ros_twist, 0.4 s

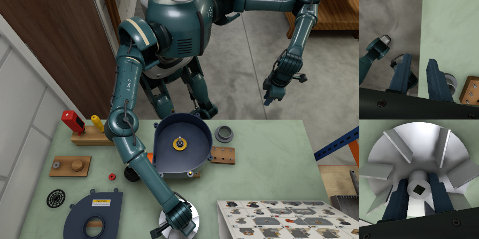R 564 -447 797, 0 0 -100, -99 -11 0, 30. L 450 128 922, 0 0 -100, 64 -77 0, 24. Base. Camera 608 -474 1635, -39 31 -87, 63 77 -1

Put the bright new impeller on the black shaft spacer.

right_twist: {linear: {x: -0.019, y: 0.022, z: 0.175}, angular: {x: 0.00, y: 0.00, z: 0.00}}
right_gripper: {position: 0.018}
left_twist: {linear: {x: 0.000, y: 0.000, z: 0.000}, angular: {x: 0.00, y: 0.00, z: 0.00}}
left_gripper: {position: 0.024}
cmd_vel: {linear: {x: 0.000, y: 0.000}, angular: {z: 0.000}}
